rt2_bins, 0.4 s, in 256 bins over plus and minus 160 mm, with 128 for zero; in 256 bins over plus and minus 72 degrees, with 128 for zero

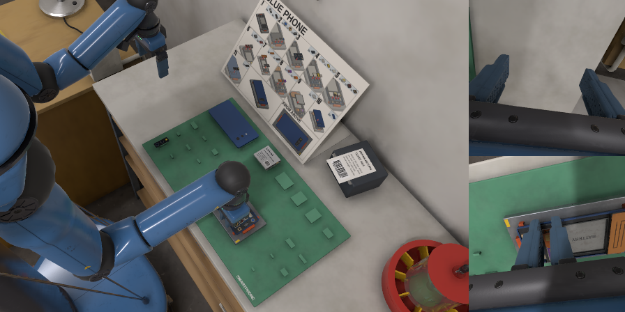R 415 -270 50, 0 0 -100, 7 100 0, 14. L 520 215 132, 1 0 -100, 0 100 0, 94. Base. Camera 125 -563 1069, 35 36 -86, 78 -63 6

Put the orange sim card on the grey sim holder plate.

0 127 128 125 128 128 128 226 128 128 128 128 128 128 0 128 128 128
